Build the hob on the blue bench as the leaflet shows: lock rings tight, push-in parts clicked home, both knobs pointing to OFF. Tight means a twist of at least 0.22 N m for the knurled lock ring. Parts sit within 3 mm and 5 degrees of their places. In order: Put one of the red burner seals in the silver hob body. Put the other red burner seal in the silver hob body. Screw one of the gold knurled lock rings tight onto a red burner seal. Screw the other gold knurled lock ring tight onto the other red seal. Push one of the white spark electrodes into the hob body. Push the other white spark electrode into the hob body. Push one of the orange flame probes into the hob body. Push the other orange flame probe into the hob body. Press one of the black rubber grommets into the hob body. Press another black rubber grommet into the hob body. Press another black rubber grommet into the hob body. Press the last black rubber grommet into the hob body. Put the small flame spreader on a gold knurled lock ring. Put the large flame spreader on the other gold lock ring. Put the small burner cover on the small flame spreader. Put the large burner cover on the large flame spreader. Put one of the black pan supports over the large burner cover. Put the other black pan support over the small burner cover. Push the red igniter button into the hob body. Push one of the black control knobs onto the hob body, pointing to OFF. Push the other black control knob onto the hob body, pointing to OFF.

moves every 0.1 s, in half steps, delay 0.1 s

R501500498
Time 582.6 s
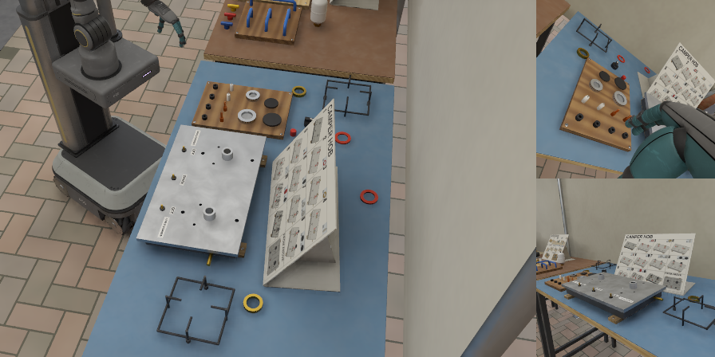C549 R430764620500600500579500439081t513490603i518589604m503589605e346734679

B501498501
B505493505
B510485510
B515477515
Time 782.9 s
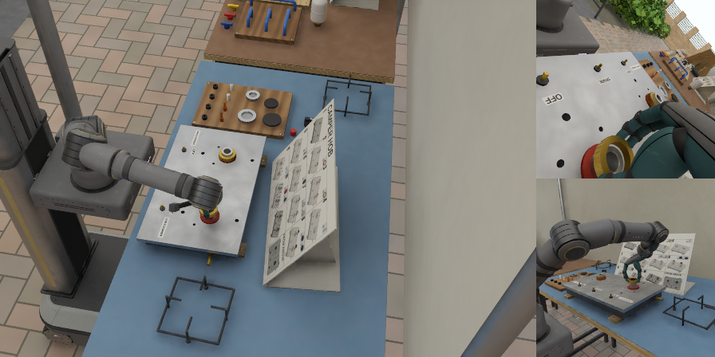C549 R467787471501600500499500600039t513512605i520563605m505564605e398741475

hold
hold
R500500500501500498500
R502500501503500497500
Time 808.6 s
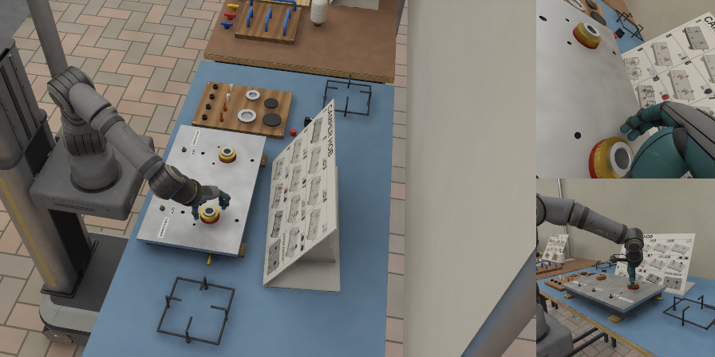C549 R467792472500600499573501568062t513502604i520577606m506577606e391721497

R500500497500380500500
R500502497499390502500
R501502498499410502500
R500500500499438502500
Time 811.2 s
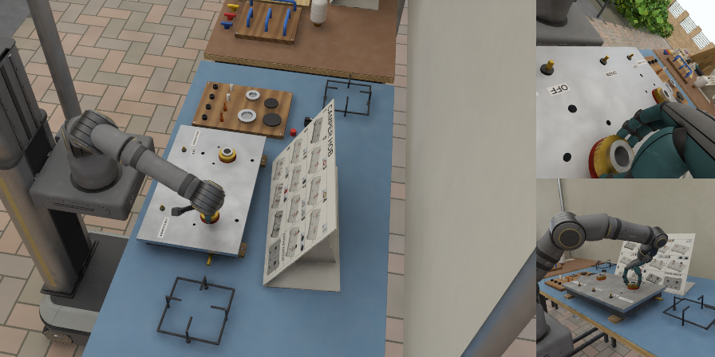C549 R467792471500600499499501600039t513512604i521564605m505564605e403734484

R501500498500544500500t502525494
R501500498500566500500
R501498498500582500500t502523495i498489498m500488497
R501498498500588500500t502524495m500487497
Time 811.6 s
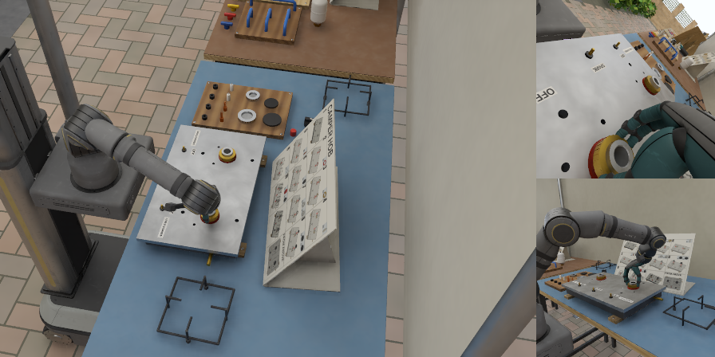C549 R467792471500600499528501596039t513512604i521564605m505564605e397729488

R501498498500590500500t502525494i497488497m500486496
R501498498501592498500
R501498498501592498500
R500498497500590500500
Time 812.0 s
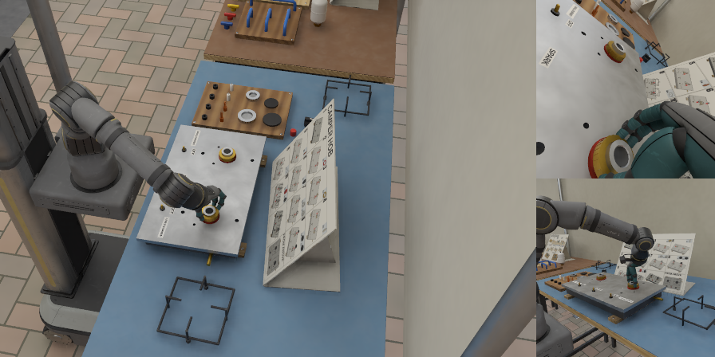C549 R467792471500600499576500565039t513512604i520564605m505564605e390720499

R500498497500590500500
R500498497500590500500
R500498497500590500500
R500498497500590500500
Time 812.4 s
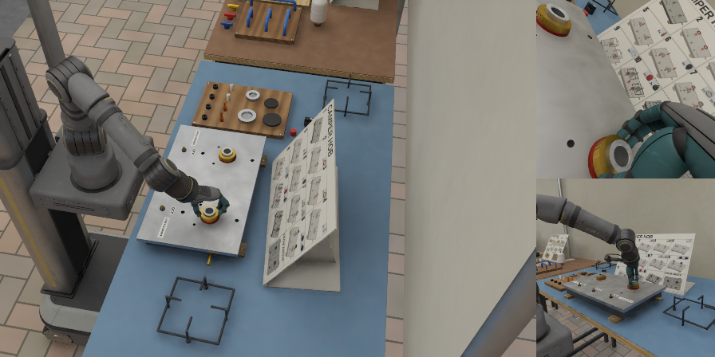C549 R467792471500600500599500513039t513513604i520564605m505564605e387715514

R498498499500590500500
R498498499500588500500t500522495i498488498m500487496
R498498499500584500500t500524495i498486498m500486496
R498498499498582499500e504500539
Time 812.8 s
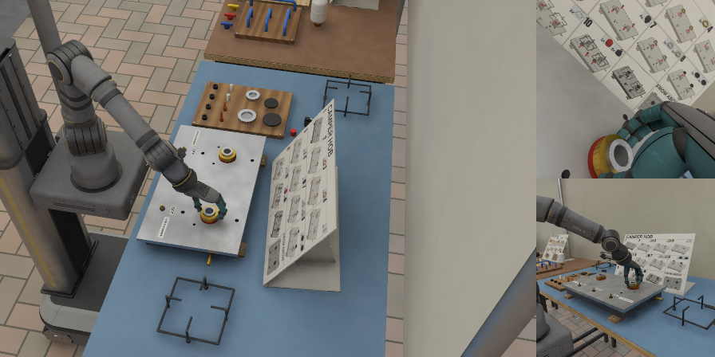C549 R467792471499600501588501452039t513513604i520565605m505565605e385714524

R498498499500580500500e513502531
R497500500500582500500i498486497e517502514
R497502500500584503500e508502468
R497500500499586502500e496506407
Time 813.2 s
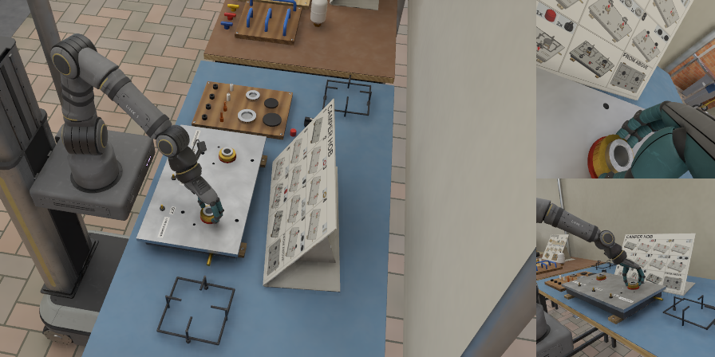C549 R467792471500600501558501419039t513514605i521565606m505565606e388714526

R497498497497586500500e503514376
R498498496497588500500e525524381
R500498497499590502500e549532406
R498500499499592502500e562538427
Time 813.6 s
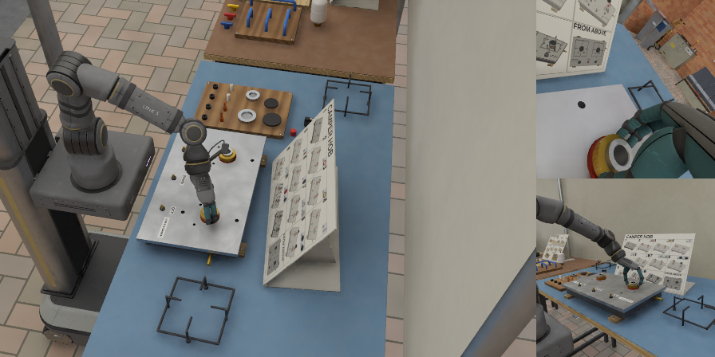C549 R467792471501600501507501400039t513513605i521565605m505564606e391718506

R498500499500590500500e567540444
R498500499500590500500e568542455
R498500499500590500500e566544464
R499500502499590502500e564546470
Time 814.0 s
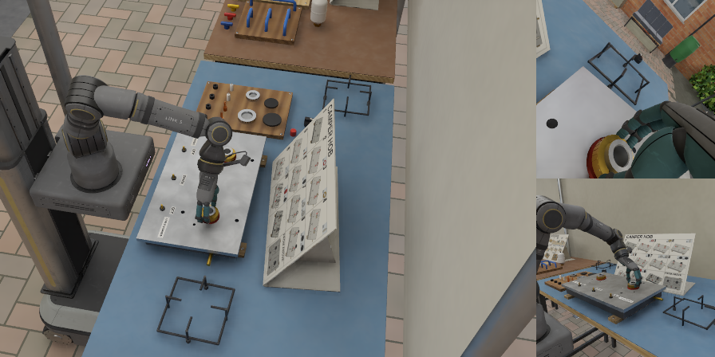C549 R467792471501600500445501416039t512513605i520564605m505564605e403725497

R499500502500590503500e560540487
R499500502502590501500e557530506
R499498502500588500500e553524520
R499498502500576500500e545520521
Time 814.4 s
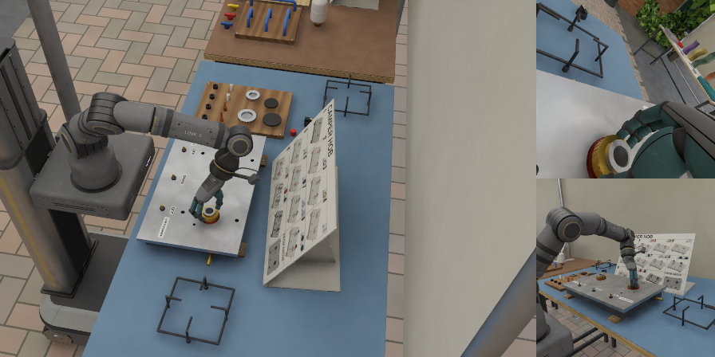C549 R467792471501600500412501453039t512512605i520564605m505564605e414731496

R499498502500560500500e533516517
R500498500500536500500e520508511
Rt502523495i498488498m501488497
R500498500500504500500t501519496i498490498m501490497
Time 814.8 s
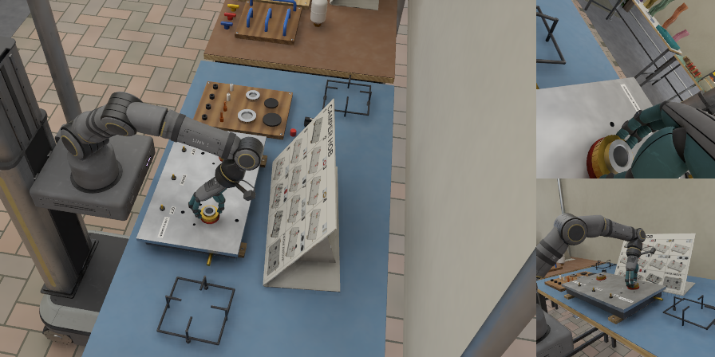C549 R467792471501600500401501486039t512512605i520564605m505564605e418733499

Rt501517496i498491498m501491497
hold
Rt501515498i498492499m500492498
Rt501507500i499497500m500497500
Rt500500501i501500500m500500501
R500498500t500499500i501501500m500501500
Rt500499500i500502500m500502500
Rt500498500i500502500
